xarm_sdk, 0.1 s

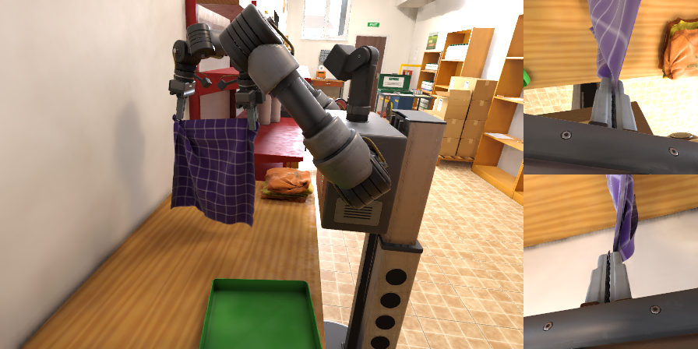R 630 -126 1203, 17 0 -99, 0 100 0, 2. L 359 -46 1201, -10 -17 -98, -24 -95 19, 2. Base. Camera 224 930 1414, 10 -93 -36, -99 -12 4
right.set_servo_cartesian([629.6, -125.7, 1202.8, 179.8, 9.8, 179.8])
right.set_gripper_position(17)
left.set_servo_cartesian([358.8, -45.9, 1201.2, 168.8, 3.1, -15.0])
left.set_gripper_position(14)
base.move(0.0, 0.0, 0.0)

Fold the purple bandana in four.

right.set_servo_cartesian([630.6, -125.9, 1202.6, 179.9, 10.1, 180.0])
right.set_gripper_position(0)
left.set_servo_cartesian([358.8, -45.9, 1200.3, 168.9, 3.0, -15.0])
left.set_gripper_position(22)
